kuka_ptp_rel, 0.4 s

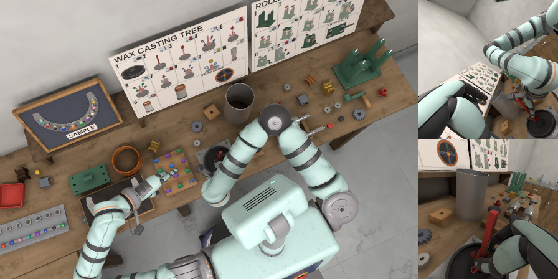R joints 127 17 -98 117 -139 129 -12, 402 4 68, 52 12 -84, 19 -98 -3, 5, tips 13 28 105, 13 54 105, 6 37 55. L joints 21 78 29 133 145 -70 6, 365 201 253, 13 -49 -86, -34 79 -50, 59, tips 12 11 103, 13 -85 105, 5 -37 63. Torso joints 156. Base. Camera 139 158 1337, 26 -11 -96, -40 -92 0

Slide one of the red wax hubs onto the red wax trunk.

R: GRIP(4.3)
R: SET_thumb({thumb_x -1.1, thumb_y -6.2, thumb_z 2.0})
R: SET_index({index_x -0.7, index_y 5.5, index_z 1.3})
L: GRIP(39.1)
L: SET_thumb({thumb_x 0.0, thumb_y -16.7, thumb_z 1.8})
L: SET_index({index_x 0.0, index_y 13.8, index_z 2.3})
